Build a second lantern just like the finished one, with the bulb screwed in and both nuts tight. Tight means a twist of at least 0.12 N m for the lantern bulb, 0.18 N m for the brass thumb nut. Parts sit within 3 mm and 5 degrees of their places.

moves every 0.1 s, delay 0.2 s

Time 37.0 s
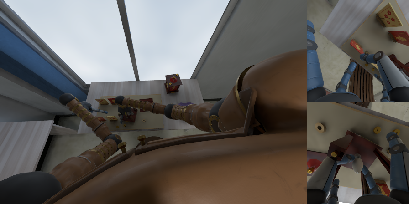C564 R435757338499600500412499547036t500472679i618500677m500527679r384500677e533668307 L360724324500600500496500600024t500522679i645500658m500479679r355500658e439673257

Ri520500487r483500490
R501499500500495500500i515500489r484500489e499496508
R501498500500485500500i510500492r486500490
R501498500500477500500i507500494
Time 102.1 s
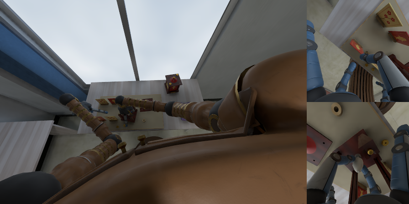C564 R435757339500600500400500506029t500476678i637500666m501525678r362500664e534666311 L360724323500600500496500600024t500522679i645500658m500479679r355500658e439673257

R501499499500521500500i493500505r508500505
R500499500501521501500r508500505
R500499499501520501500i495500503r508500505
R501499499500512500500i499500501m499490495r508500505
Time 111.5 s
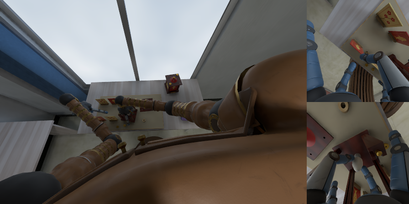C564 R434757338499600500401499484037t500472678i624500673m499529678r375500672e534665313 L360724323500600500496500600024t500522679i645500658m500479679r355500658e439673257

Rt500503501i515500489m501496501r486500489
R501499500500501500500
R501499500500502500500t500504500
R501499499500502500500t500501499m500498499
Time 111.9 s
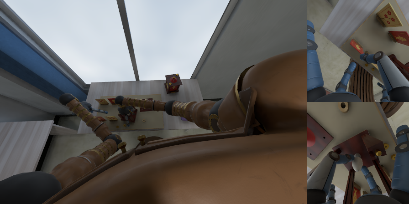C564 R434757338500600500401500484035t500473679i644500660m500527679r358500660e534665313 L360724323500600500496500600024t500522679i645500658m500479679r355500658e439673257

R501500499500506500500t500504498i499500500m500495497r501500502
R501500499500512500500t500507497i496500504m500491495r505500505
R501500498500517500500t500508496i492500506m500490495r508500506
R501499499500520501500i492500506r508500506
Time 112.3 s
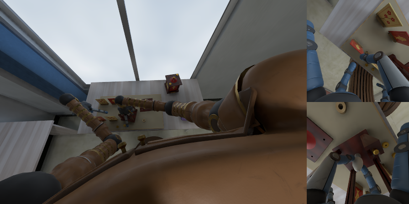C564 R434757338500600500400500495030t500474678i641500662m500524678r356500659e533666312 L360724323500600500496500600024t500522679i645500658m500479679r355500658e439673257

R501499499500521501500i492500506r508500506
R501499499500522500500t500507497i492500505r508500505
R501499499500522500500i492500505m500491496r508500505
R501500498500521500500i493500504r508500505e498500497
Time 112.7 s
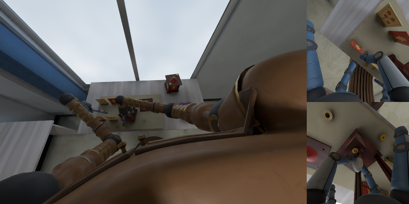C564 R434757338499600500403499522029t500475678i633500668m500523678r364500666e533667309 L360724323500600500496500600024t500522679i645500658m500479679r355500658e439673257

R501500498501516500500i492500504r508500505
R501500499501508500500i493500504r508500505
Ri493500503r509500505
Ri494500503r508500504
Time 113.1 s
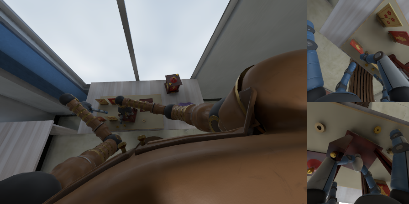C564 R435758338500600500413500548029t500475678i622500674m500523678r376500673e532668307 L360724323500600500496500600024t500522679i645500658m500479679r355500658e439673257

hold
Rt500503499i500500501m500495498r501500500
R501499499500499500500t500501500i503500499m500499500r496500498
R501499499500498500500t500499500m500501500
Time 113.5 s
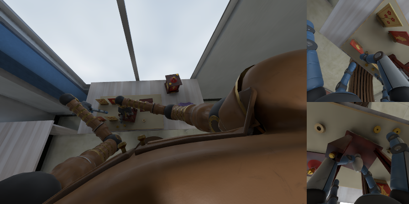C564 R435758338500600500412500548029t500475678i617500677m500524678r383500676e533668307 L360724323500600500496500600024t500522679i645500658m500479679r355500658e439673257

R501499500500498500500t500498500m500502500
R501499500500492500500t500498499i501500499m501502499
R501499500500482500500t500498500m501502500
R502499500500474500500m500502500
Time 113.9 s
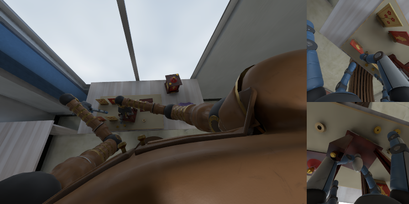C564 R434757338500600500411500545033t500473679i620500676m499525678r379500675e533668307 L360724324500600500496500600024t500522679i645500658m500479679r355500658e439673257

R502499499500469500500t500499500i504500498m500502500r496500498
R501499499500469500500t500499500i514500492m500502500r486500492
R501498500500474500500i516500490m500502501r482500488e501494514
R502499500500483500500i516500489m500502501r484500489
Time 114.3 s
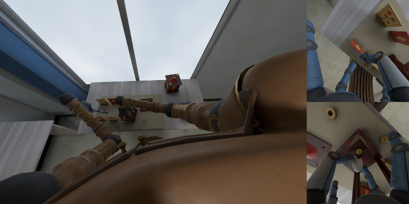C564 R435757338500600500400500505037t500471678i622500674m500527678r377500674e533667310 L360724324500600500496500600024t500522679i645500658m500479679r355500658e439673257

R502499500500493500500t500499501i513500490m500502501r488500491
Ri510500492r492500494
R501499499
Rr498500498
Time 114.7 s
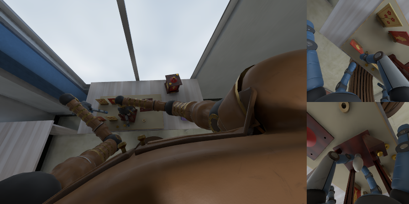C564 R435757338500600500401500484040t500470679i641500662m500529679r357500660e534665313 L360724323500600500496500600024t500522679i645500658m500479679r355500658e439673257

Rt500506499m500496500
Ri501500499
R501499500500501501500t500506500m500495500
R501499500500502501500t500499500m500498500
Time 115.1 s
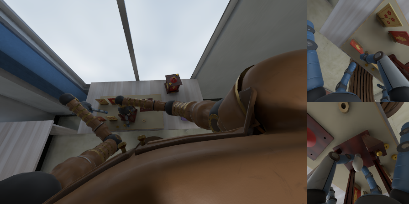C564 R435757339500600500401500484034t500474679i645500658m500527679r357500660e534665313 L360724323500600500496500600024t500522679i645500658m500479679r355500658e439673257

R501500499500506500500t500502498i499500501m500496498r498500498
R500500499500512500500t500506497i494500505m500492496r501500501
R500500499500518500500t500508496i493500506m500490494r506500505
R501500499500520500500i492500506r508500507
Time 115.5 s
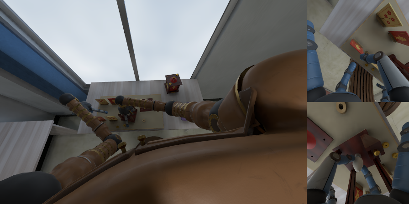C564 R434757339500600500400500491031t500474678i645500658m500525678r357500661e534666312 L360724323500600500496500600024t500522679i645500658m500479679r355500658e439673257

R501500499500521500500t500508496i492500506m499491496r509500507
R501499499500521500500i492500506r508500505
R501499499500521501500i492500505r505500503
R501500499500521501500t500507497i492500505r503500502
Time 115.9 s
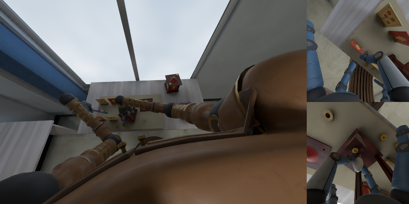C564 R435757339500600500404500526029t500475678i635500667m500524677r368500669e533667309 L360724323500600500496500600024t500522679i645500658m500479679r355500658e439673257

R501499499500517500500i492500505
Ri492500505
Ri491500505
hold
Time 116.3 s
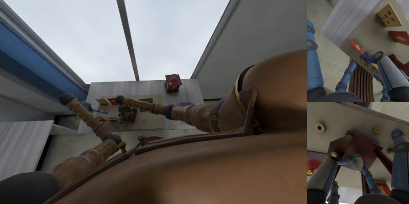C564 R435757339500600500412500548029t500475678i625500673m500524678r374500673e532668306 L360724324500600500496500600024t500522679i645500658m500479679r355500658e439673257

hold
R500500499t500504498i500501500m500496498r499500499
R500500499500499500500t500499500i503500499m500499500r499500500
Rm500501500
R501499499500496500500t500499500m500502500r498500499
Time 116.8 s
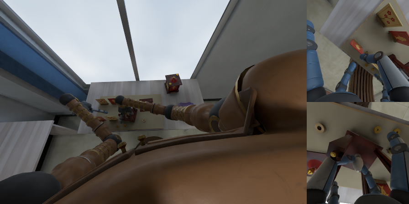C564 R435757339500600500412500548029t500475678i619500676m500524678r375500673e532668306 L360724324500600500496500600024t500522679i645500658m500479679r355500658e439673257

R502499499501487500500t500498500m500503500e502497507
R502499499501478501500m500503500r501500501
R502499500500471500500r501500500
R502499499500468500500t500499500i510500494m500502500r493500495
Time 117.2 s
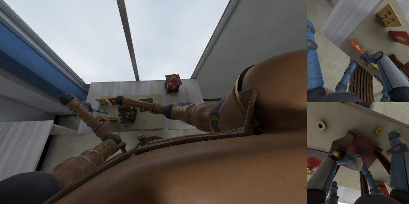C564 R435757338500600500408500539033t500473679i622500675m500526678r373500672e533668307 L360724324500600500496500600024t500522679i645500658m500479679r355500658e439673257

R501499501500471500500t500498500i516500489m500502501
R501500500500478500500i517500488r483500488
R501500499499488500500i512500491r488500491
Ri509500492m500501500
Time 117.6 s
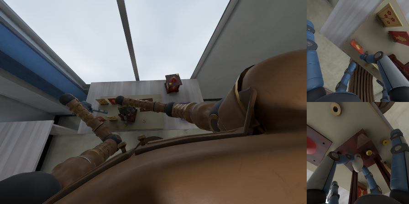C564 R435757339499600500400499495038t500471679i630500670m500528678r372500672e534666311 L360724324500600500496500600024t500522679i645500658m500479679r355500658e439673257

R501498500500500500500i506500495r495500496
Rr495500496
Ri503500498
Rr495500496
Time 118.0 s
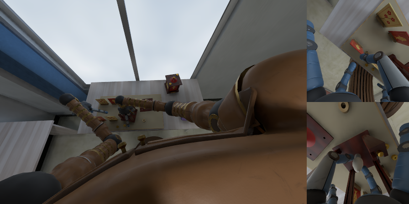C564 R435757338500600500401500484040t500470679i643500660m500530679r363500666e534666312 L360724323500600500496500600024t500522679i645500658m500479679r355500658e439673257

Rt500504500m500496500r494500495
R502500499500501500500
Rt500504500m500496500
R501499499500502500500t500504500m500495500
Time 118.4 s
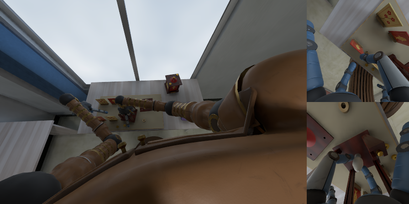C564 R435757339500600500401500484039t500471679i646500657m500530679r357500661e534666312 L360724323500600500496500600024t500522679i645500658m500479679r355500658e439673257

R501499499500506500500t500502499m500496498
R501499499500512500500t500505497i497500503m500492496r503500503
R501499499500518500500t500507496i492500507m500489494r507500506e498500498
R501499499500521500500i491500508r507500506
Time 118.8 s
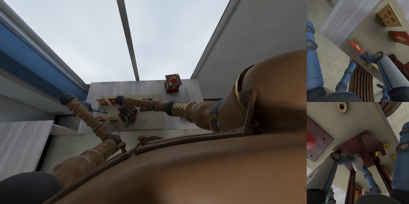C564 R435757338500600500400500491031t500475679i646500658m500525679r354500657e534666311 L360724323500600500496500600024t500522679i645500658m500479679r355500658e439673257

R501499499500521500500t500507497i491500507m498490495r508500506
R501499499500521501500i491500507r508500506
R501499500501521501500i492500505m496491496r508500506
R501499500501521500500i493500505r508500505
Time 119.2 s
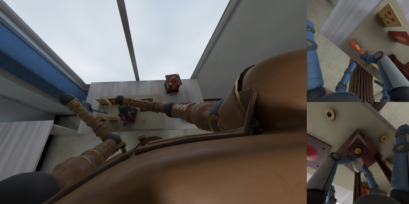C564 R435758338500600499403500522029t500476678i636500666m502524678r363500665e533667308 L360724323500600500496500600024t500522679i645500658m500479679r355500658e439673257

R501499499500517500500r508500505
Ri494500503m495491496r508500505
Ri498500501r508500505
Rt500506497i499500500m494492496r507500504
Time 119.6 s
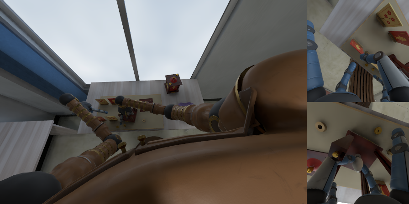C564 R435757338500600500412500547029t500475678i629500671m502524678r371500671e533668306 L360724324500600500496500600024t500522679i645500658m500479679r355500658e439673257

Ri496500502m494491496r504500502
hold
R501499499i495500503r502500500
Rt501507497i496500502r502500501
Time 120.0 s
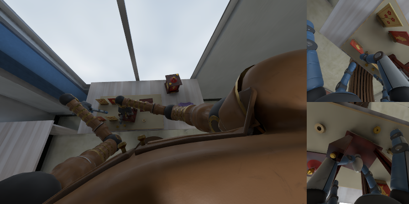C564 R435757338499600500412500548029t500475678i625500673m502524678r379500675e533668306 L360724324500600500496500600024t500522679i645500658m500479679r355500658e439673257

hold
Rt500505498i499500500m496493497r503500501
Rt500502499i501500499m499497499r501500500
R502499500500500500500t500499500i502500499m500501500r499500499
R502499500500499500500t500499500m500501500
R502500500500497500500t500498500m499502500
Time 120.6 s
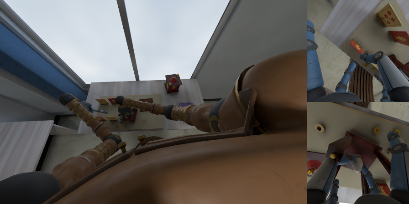C564 R435757338499600500412500548030t500475678i620500675m501524678r383500676e533668306 L360724324500600500496500600024t500522679i645500658m500479679r355500658e439673257

R501499500500490500500t500497500m499502500
R501498500500481500500
R502498499500475500500i503500499m500502500r496500498
R502499499500472500500t500499500i514500492m500502500r486500492
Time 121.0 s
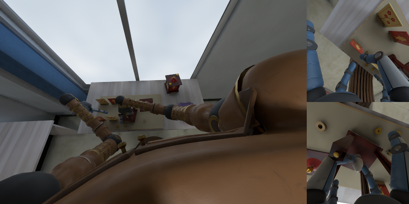C564 R435757338500600500409500541034t500473678i621500675m501527678r381500676e533668307 L360724324500600500496500600024t500522679i645500658m500479679r355500658e439673257

R501500499500475500500t500499500i516500490m499502500r483500490
R501499499500480500500i516500488m499502500r484500489
R501499499500489500500i511500491r486500490
Ri509500492r489500492
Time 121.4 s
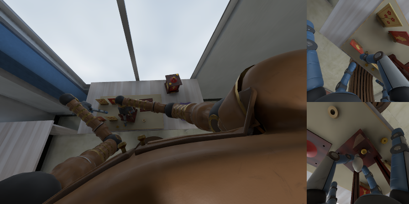C564 R435757338500600500400500499039t500471678i635500667m500529678r368500668e534667310 L360724323500600500496500600024t500522679i645500658m500479679r355500658e439673257

Rt500499500
R501499499500500500500
Rt500501500m500499500r499500499
Rt500504500m500496500
